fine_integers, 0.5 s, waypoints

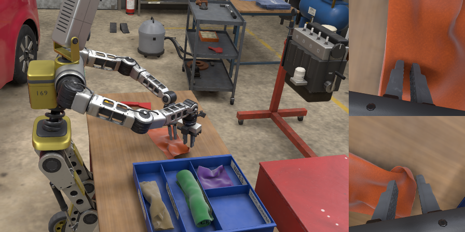R 590 -134 61, 9 7 -99, 64 -77 1, 30. L 544 -8 17, 10 -29 -95, -99 -3 -9, 11. Base. Camera 67 -1705 1130, 24 84 -49, 97 -23 7
58971,-13369,6092,-29218,-10517,-1616,2962,54396,-846,1720,21207,-20783,4236,1143,0,0,0

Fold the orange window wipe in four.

59562,-13064,5509,-28474,-12457,-1563,2362,54325,-885,1420,21219,-20804,4199,1151,-15,0,0
